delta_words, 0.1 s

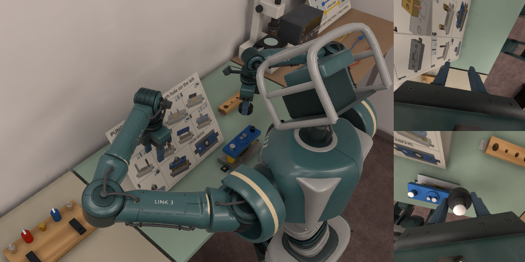R 188 902 1021, 0 100 0, 23 0 97, 53. L -121 834 730, 0 100 1, 74 1 -67, 44. Base. Camera 1066, 1 71 70, 100 -1 0

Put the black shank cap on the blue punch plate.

R left 7 down 2 near 49 ccw 11 close 10 L right 0 tipaway 0 B500500500
